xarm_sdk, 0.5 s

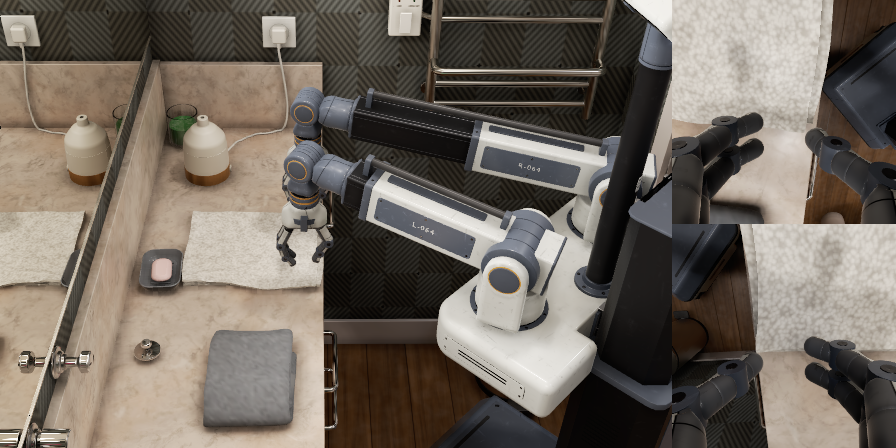R 614 158 77, 1 1 -100, 71 71 1, 32, tips 0 -25 145, 12 24 147, -12 24 147. L 471 309 79, 1 1 -100, -71 -71 -2, 32, tips 0 25 145, 12 -24 147, -12 -24 147. Camera -540 1280 1308, 53 -56 -63, -72 -70 1
right.set_servo_cartesian([614.2, 157.8, 76.6, 179.4, 0.0, 135.0])
right.set_gripper_position(216)
right.move_thumb(0.0, -25.2, 145.3)
right.move_index(11.5, 23.7, 146.6)
right.move_middle(-11.5, 24.2, 146.7)
left.set_servo_cartesian([471.1, 309.4, 79.2, -179.1, 0.0, -44.9])
left.set_gripper_position(217)
left.move_thumb(0.0, 25.4, 145.4)
left.move_index(11.5, -24.2, 146.6)
left.move_middle(-11.5, -23.7, 146.7)

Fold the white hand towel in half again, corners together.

right.set_servo_cartesian([612.7, 157.5, 61.3, 179.4, 0.1, 134.9])
right.set_gripper_position(217)
right.move_thumb(0.0, -25.4, 145.3)
right.move_index(11.5, 23.8, 146.5)
right.move_middle(-11.5, 24.3, 146.7)
left.set_servo_cartesian([474.7, 308.5, 63.0, -179.2, 0.0, -44.7])
left.set_gripper_position(218)
left.move_thumb(0.0, 25.5, 145.4)
left.move_index(11.5, -24.3, 146.5)
left.move_middle(-11.5, -23.8, 146.7)
